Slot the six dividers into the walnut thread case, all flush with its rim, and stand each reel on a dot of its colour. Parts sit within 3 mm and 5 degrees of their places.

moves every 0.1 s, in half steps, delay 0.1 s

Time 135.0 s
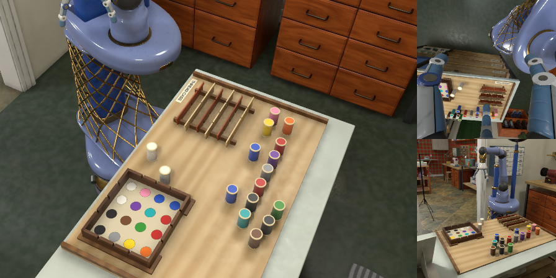C549 R425711545500600500574500567142t500418647i571541647m429541647e430656626

hold
B501498501
B503492504
B505483509
B508475513
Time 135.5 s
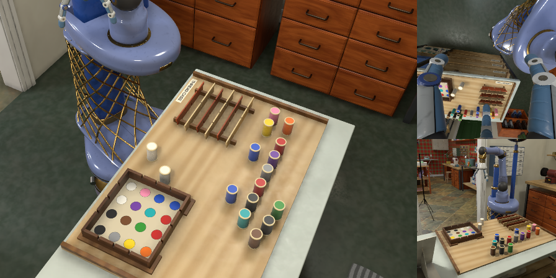C549 R425711543500600499574501568142t500418647i571541647m429541647e429656625

B511467516
B514460520
B517454524
B518448526
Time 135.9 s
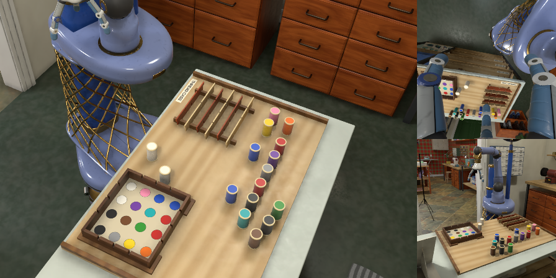C549 R421711525500600499569501572142t500418647i571541647m429541647e420656606

B520444528
B522441531
B523437532
B523434533
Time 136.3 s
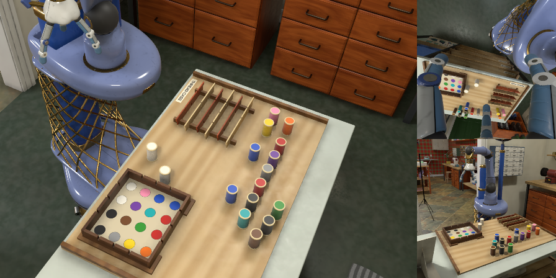C549 R418711503500600499563501578142t500418647i571541647m429541647e412656588

B523435533
B523436533
B523437532
B521441530
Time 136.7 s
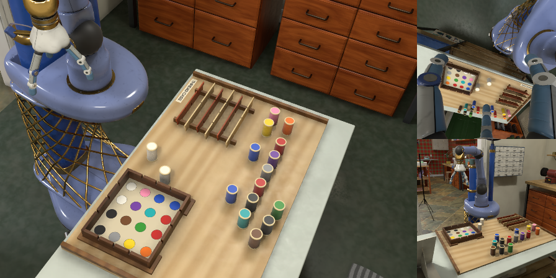C549 R417711475500600500555500583142t500418647i571541647m429541647e402656559

B520444529
B518449526
B516455522
B513462519
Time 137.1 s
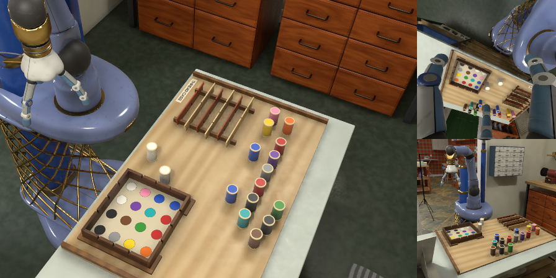C549 R418711452500600500548500588142t500418647i571541647m429541647e396656533

B510469516
B507477512
B505485507
B503494503
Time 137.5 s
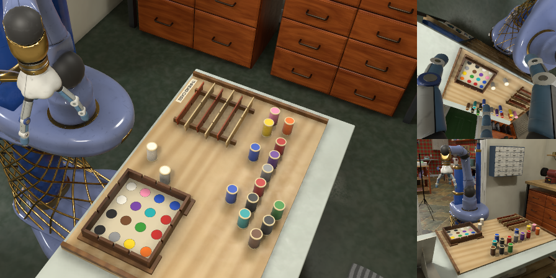C549 R419711440500600500544500590142t500418647i571541647m429541647e394656518

hold
hold
hold
hold
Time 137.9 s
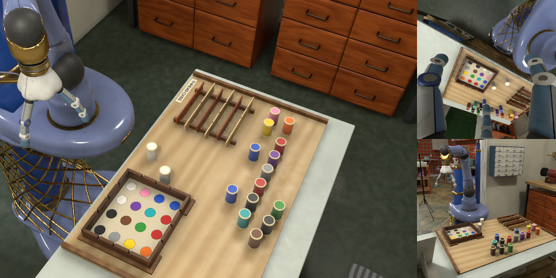C549 R420711439500600500544500590142t500418647i571541647m429541647e394656516

hold
R506500500500498500500
R545504498497484501500
R616516505494458504500
R697532529492430506500
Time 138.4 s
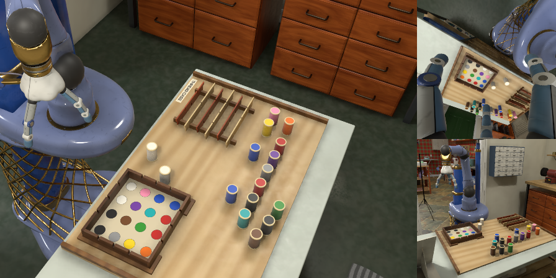C549 R423711439499600499539501592142t500418647i571541647m429541647e395656516

R757552576492406506500
R783574646495390503500
R768596716500382500500
R710604763507386498500
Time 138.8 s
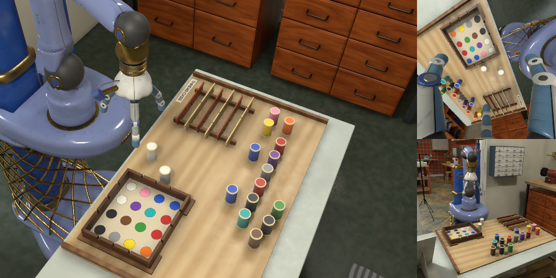C549 R483725462497600492463506593142t500418647i571541647m429541647e418655509

R638598771511400497500
R572580734513420498500
R532554666511446497500
R507524580508476496500
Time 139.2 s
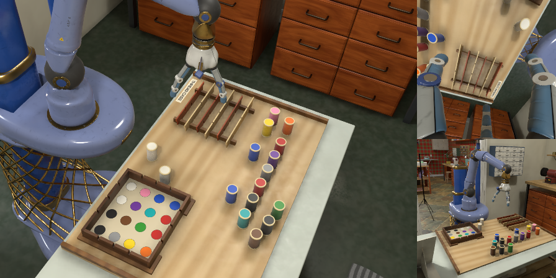C549 R509743510499600497415501552142t500418647i571541647m429541647e431657514

R500506525505492497500
hold
hold
hold
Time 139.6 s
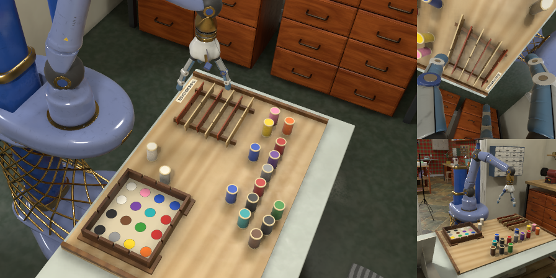C549 R510746521500600500409500542142t500418647i571541647m429541647e433658515

hold
R509514497t500503500i497498500m503499500
R518530495t500509500i492496500m508496500
R524538497t500512500i490494500m510494500
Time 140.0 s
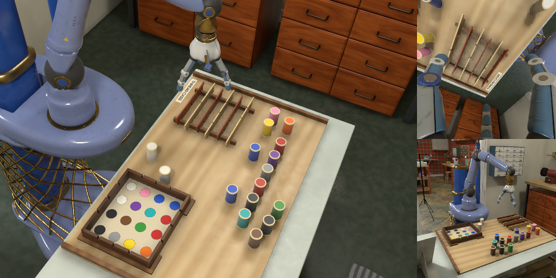C549 R510747521500600500409500542142t500419647i570540647m430540647e434658515

R525538500t500510500i491495500m509494500
R525538500t500507500i491495500m509494500
R524538497501502498500t500505500i491495500m509495500
R522538497t500505500i491495500m509495500
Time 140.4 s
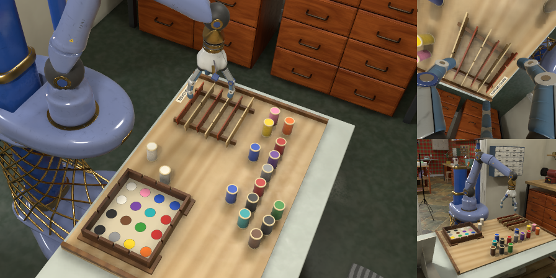C549 R516756520500600500409500542118t500433647i558533647m442533647e442661515

R521540499t500506500i491495500m509495500
R521540501t500507500i491494500m509495500
R517542499t500508500i490494500m510495500
R513542498t500508500i490494500m510494500
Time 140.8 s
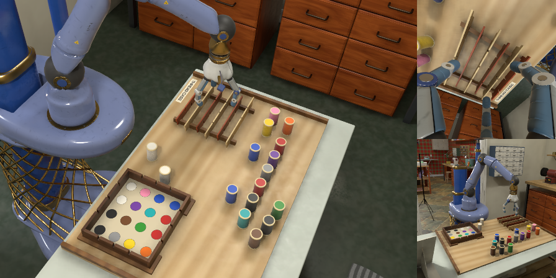C549 R521765520500600500410500543095t500440647i546527647m454527647e449664515

R511542497t500508500i490494500m510494500
R507538498t500508500i489494500m510494500
R504532499t500508500i489494500m511494500
R502520501t500511500i489494500m511494500
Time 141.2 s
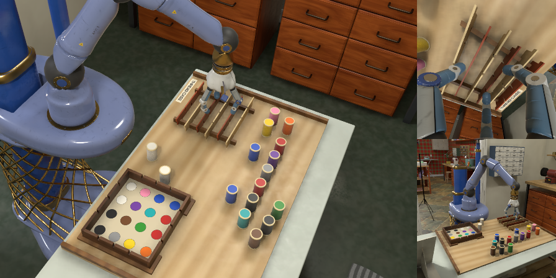C549 R523774520500600500410500543070t500450647i534520647m465520647e455667515

R499510502t500512500i489494500m511493500
R497504501t500513499i495497499m507496499
Rt500513499i494497499m506497499
Rt500513500i496498500m504498500
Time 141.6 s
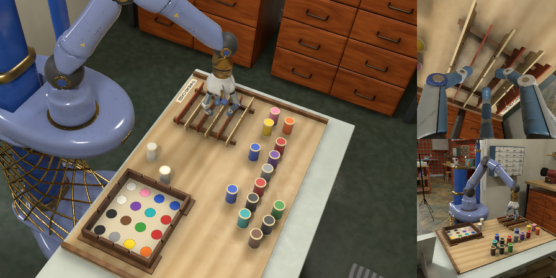C549 R523777520500600500410500543042t500465647i522513647m478513647e456668515

Rt500502500i497498499m503498499
Rt500509496i485491493m515491493
Rt500504500i499499500m501499500
Rt500507498i494496497m506496497
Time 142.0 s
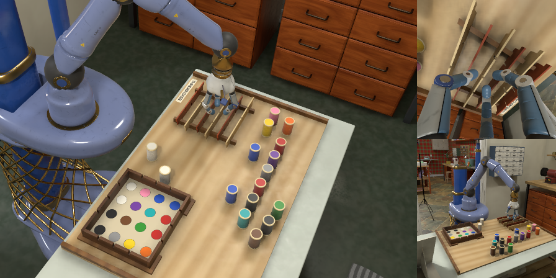C549 R524777520500600500410500543024t500475646i516509645m485509645e456668515

R500502500t500497502i506504503m493504503
R500510500t500499501
R498518499498500499500
R498522499
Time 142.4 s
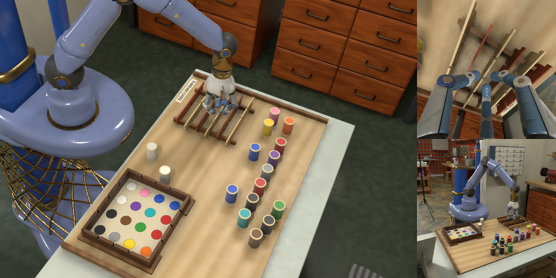C549 R524778520501600500410500543023t500478646i516509645m484509645e457668515

R497524501
R497520501
R500514500
R500506500
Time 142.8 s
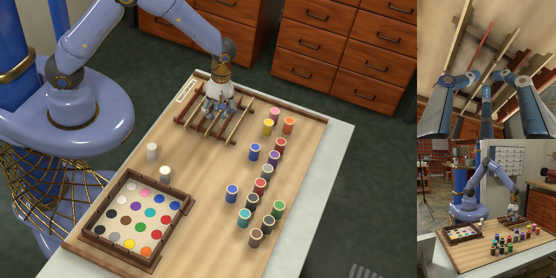C549 R523783520501600499410501543026t500479646i518511646m482510646e459670516

R500502500
hold
Rt500502500i498499500m502499500
Rt500504500i497498500m504498500
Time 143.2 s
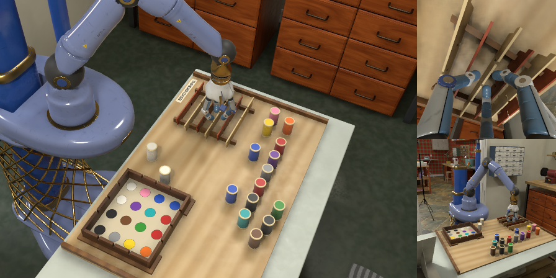C549 R523784520501600499410501543026t500479646i518511646m482510646e459670516

Rt500504500i496498500
Rt500504500i496498500m504498500
Rt500504500i496497500m504498500
Rt500504500i496497500m504498500
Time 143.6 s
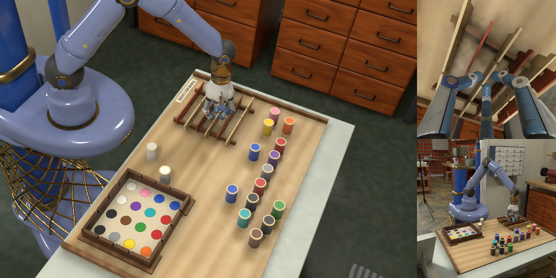C549 R523784520501600499410501543016t500484646i514508646m486508646e459670516

Rt500504500i496497500m504498500
Rt500504500i496498500m504498500
Rt500504500i496498500m504497500
Rt500499500i500500499m504497500
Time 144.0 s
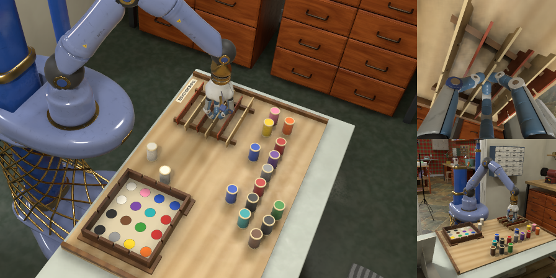C549 R523784520501600499410501543006t500488647i509506647m491506647e459670516

Ri501500500m505497500
Rt500501499i499499499m504497499
Rt500512494i487492492m513492491
Rt500522488i475485482m523486480
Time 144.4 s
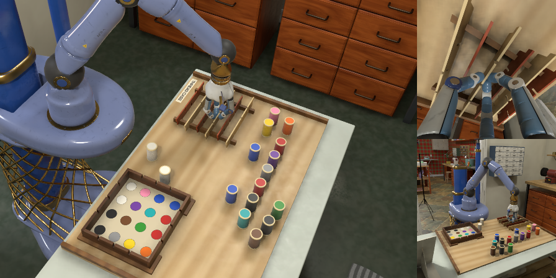C549 R523784520501600499410501543004t500487647i509505646m494504647e459670516

Rt500527483i469482473m530482471
R500498500t500526483i471483474m529482472
R500486500
R500468500
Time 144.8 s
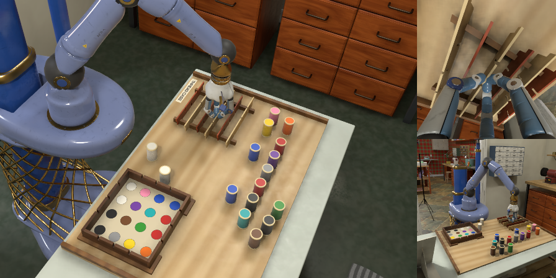C549 R523783520501600499410501543000t500490646i505504645m495504646e458670516

R500442500
R496426494500504500500
R481426468500516500500
R466436438502532501500
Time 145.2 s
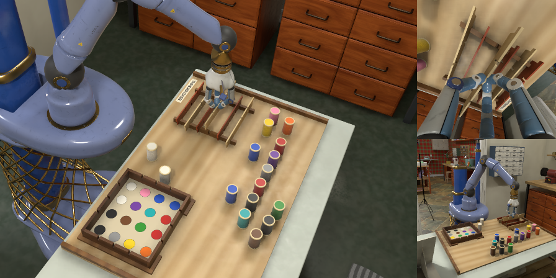C549 R522771519501600499411502546000t500490646i505504645m495504646e453666515

R453460417502554501500
R446486409499572502500
R449498412499580502500
R452500417501582503500
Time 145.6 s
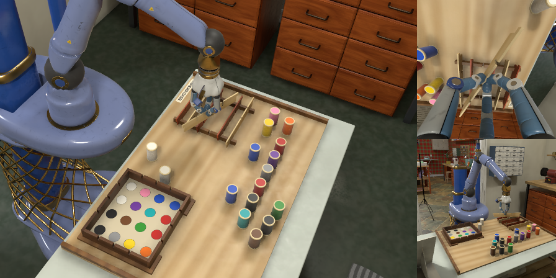C549 R511763498501600500446501584000t500490646i505504645m495504646e440660510

R455498424499582502500
R458498429499582502500
R461498432499582502500
R464498436500582500500
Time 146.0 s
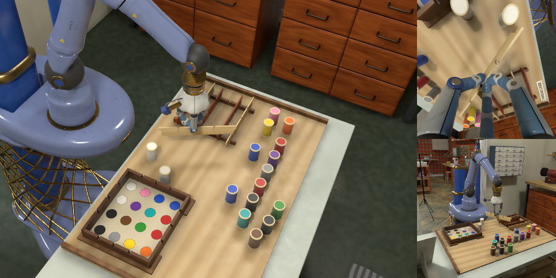C549 R502763484501600500498500600000t500490646i505504645m495504646e436659509

R464498438500582500500
R464498438499582502500
R466498436499582502500
R466498436499582502500e503502497
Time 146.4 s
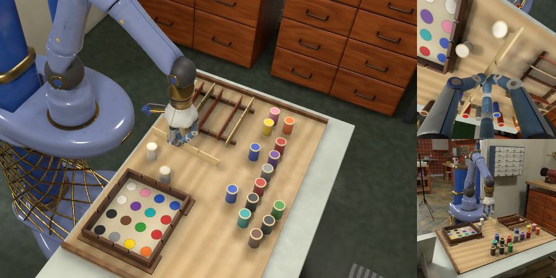C549 R493763468500600500564500577000t500490646i505504645m495504646e433658506

R462500435500580500500
R461502432500580500500
R457502427499582502500
R454500422499582502500
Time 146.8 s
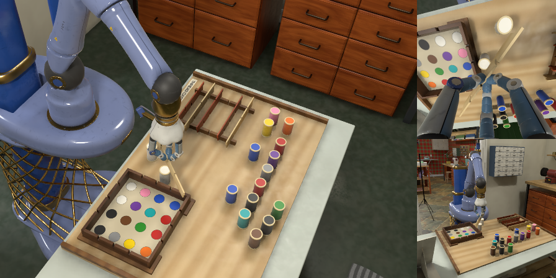C549 R485763455500600501595500532000t500490646i505504645m495504646e434659504

R451502419500580500500
R448508414497578501500
R452524415497566501500
R460540424500550500500
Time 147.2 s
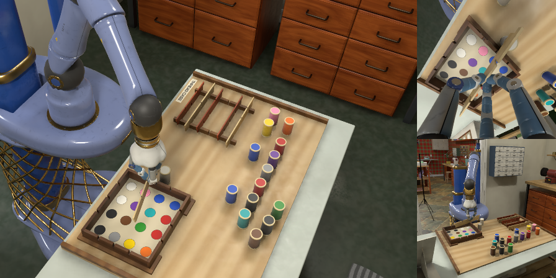C549 R474764437500600500596500473000t500490646i505504645m495504646e438660499

R474542451500528500500
R490534480
R499520497
R500510500
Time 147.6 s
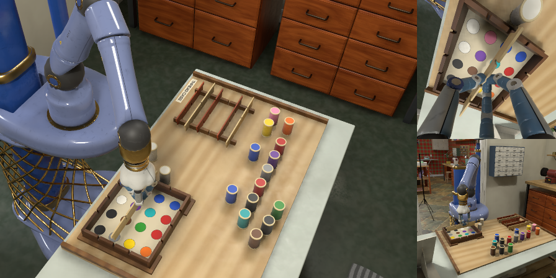C549 R469773428500600501590501457000t500490646i505504645m495504646e445665492

R499504502
R499502502498500499500
hold
hold
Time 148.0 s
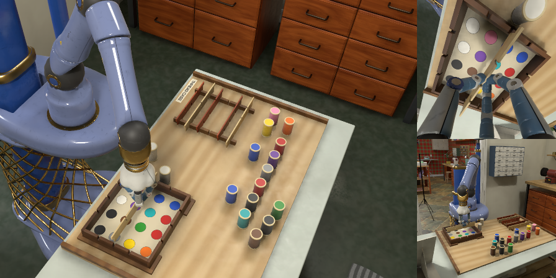C549 R469774428500600500590500457000t500490646i505504645m495504646e445665492

hold
R502504501497498503500
R502508501494498506500
R502510501
R500508500497500503500e513504504
